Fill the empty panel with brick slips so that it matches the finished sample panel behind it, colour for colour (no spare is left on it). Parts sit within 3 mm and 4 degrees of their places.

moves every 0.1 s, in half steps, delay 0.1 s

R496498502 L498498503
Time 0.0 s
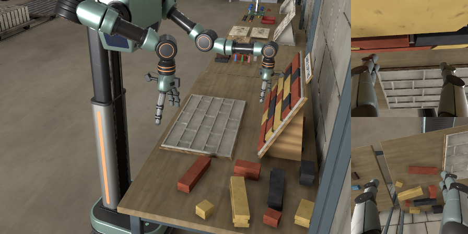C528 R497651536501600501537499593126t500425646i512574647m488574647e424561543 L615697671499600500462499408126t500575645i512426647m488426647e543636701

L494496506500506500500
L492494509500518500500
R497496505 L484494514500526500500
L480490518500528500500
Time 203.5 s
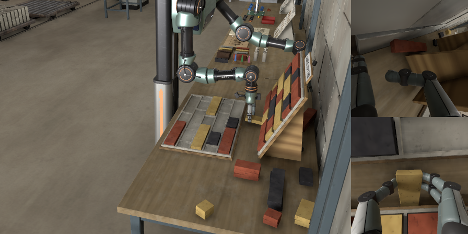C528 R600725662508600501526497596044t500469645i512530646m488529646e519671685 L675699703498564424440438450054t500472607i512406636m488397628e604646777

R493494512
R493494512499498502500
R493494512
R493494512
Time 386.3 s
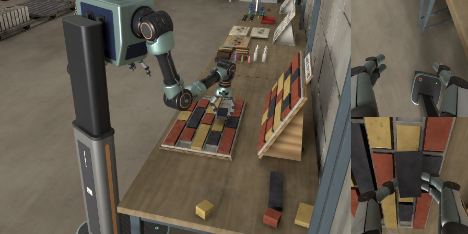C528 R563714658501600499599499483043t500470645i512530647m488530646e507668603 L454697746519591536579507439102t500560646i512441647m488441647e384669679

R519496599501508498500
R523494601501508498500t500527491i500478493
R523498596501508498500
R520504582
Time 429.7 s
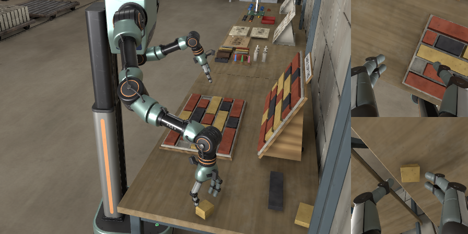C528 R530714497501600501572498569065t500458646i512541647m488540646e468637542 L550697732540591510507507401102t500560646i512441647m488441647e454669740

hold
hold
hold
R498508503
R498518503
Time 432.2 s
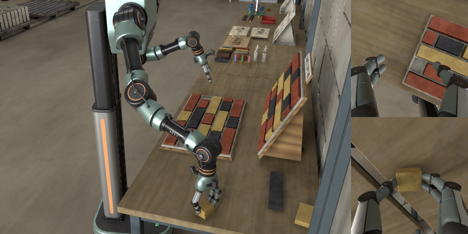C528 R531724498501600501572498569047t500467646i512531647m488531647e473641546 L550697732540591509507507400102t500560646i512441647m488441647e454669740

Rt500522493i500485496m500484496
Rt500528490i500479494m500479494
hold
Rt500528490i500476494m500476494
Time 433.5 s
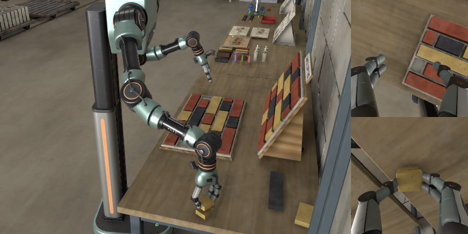C528 R530719499501600501572498569044t500470645i512531646m488530646e470639544 L550697732540591510507507401102t500560646i512441647m488441647e454669740

R482474587500518500500
R478490609500524500500
R478496613500528500500
R480498617503532499500
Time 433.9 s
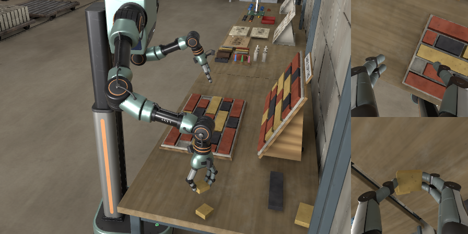C528 R527714517501600500581499559044t500470645i512531646m488530646e456636541 L550697732540591510507507401102t500560646i512441647m488441647e454669740

R481498615503532499500
R483498616503534499500
R483496612502534501500
R482496613502534501500
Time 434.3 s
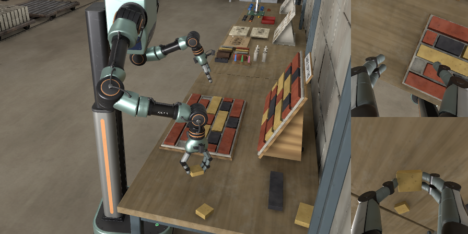C528 R523714541502600500592499538044t500470645i512531646m488530646e447636542 L550697732540591510507507401102t500560646i512441647m488441647e454669740

R482498613500534500500
R482498618500534500500
R480498617500534500500
R480496617500534500500
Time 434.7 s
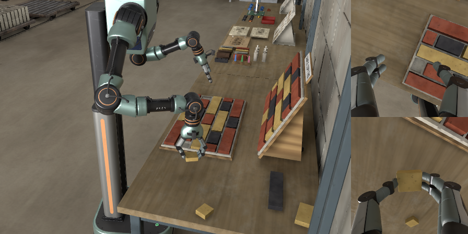C528 R520714565501600499599499515044t500470645i512531646m488530646e443647552 L550697732540591510507507401102t500560646i512441647m488441647e454669740

R479496614500532500500
R481496612500532500500
R483498609502530501500
R484502598502526501500
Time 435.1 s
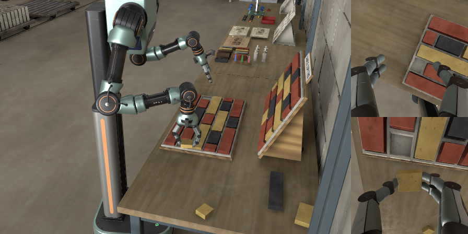C528 R516714588501600499600498491044t500470645i512531646m488530646e438663579 L550697732540591510507507401102t500560646i512441647m488441647e454669740

R486512585500526500500
R487524560500522500500
R493532531
R498530508
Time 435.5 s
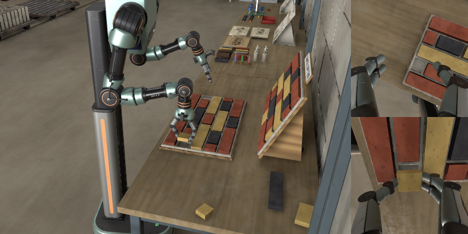C528 R514718604501600499597499474044t500470645i512531646m488530646e436668609 L550697732540591509507507400102t500560646i512441647m488441647e454669740

R498516499500500500500
hold
hold
R497498501
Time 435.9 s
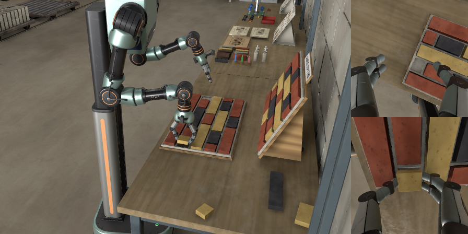C528 R514721604501600499597499474044t500470645i512531646m488530646e436668611 L550697732540591509507507400102t500560646i512441647m488441647e454669740

hold
hold
R499500497
hold
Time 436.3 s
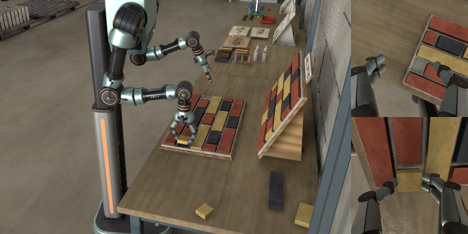C528 R514721605501600499597499474044t500470645i512531646m488530646e435668611 L550697732540591509507507400102t500560646i512441647m488441647e454669740

hold
hold
R498500499
R499502497
R499504497
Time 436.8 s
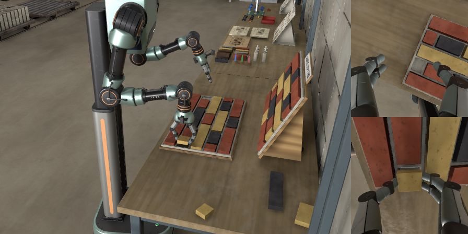C528 R514721604501600499597499474044t500470645i512531646m488530646e435668611 L550697732540591509507507400102t500560646i512441647m488441647e454669740

hold
R499502502
hold
hold
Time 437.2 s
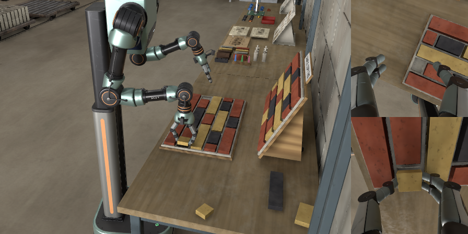C528 R514722604501600499597499474044t500470645i512531646m488530646e436668610 L550697732540591509507507400102t500560646i512441647m488441647e454669740

R498498499
hold
Rt500516496i500487497m500486497
Rt500501500i500499500m500499500
Rt500499500i500501500m500501500
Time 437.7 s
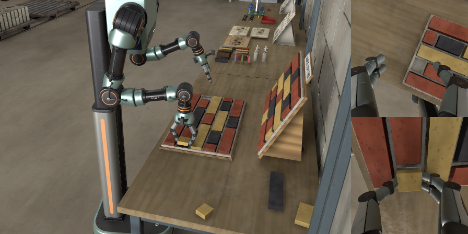C528 R514722604501600499597499474044t500469645i512531646m488531646e436668610 L550697732540591509507507400102t500560646i512441647m488441647e454669740

Rt500498500i500503500m500503500
Rt500497500i500504500m500503500
Rt500493500i500507500m500507500
Rm500506500
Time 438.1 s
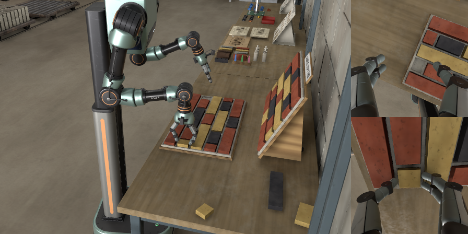C528 R514722604501600499597499474051t500466645i512534647m488534647e436668610 L550697732540591509507507400102t500560646i512441647m488441647e454669740

Ri500504500
hold
Ri500503500m500503500
Rm500503500
Ri500503500
Ri500504500m500504500
hold
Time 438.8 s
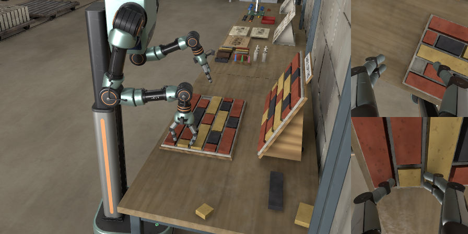C528 R514722604501600499597499474060t500460645i512538646m488537646e435668610 L550697732540591509507507400102t500560646i512441647m488441647e454669740

hold
Ri500499500
Rt500498500i500501500m500503500
R498486499i500500501
R499472495i500501500
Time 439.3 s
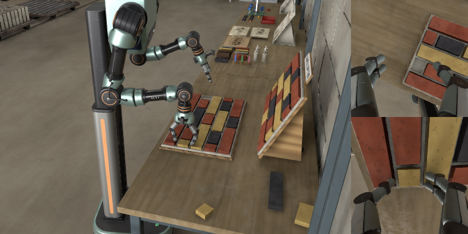C528 R514722604501600499597499474063t500460645i512541646m488540646e436668610 L550697732540591509507507400102t500560646i512441647m488441647e454669740

R502468473500498500500m500500501
R505474449500494500500m500499500
R509486421500488500500
R512496400500480500500
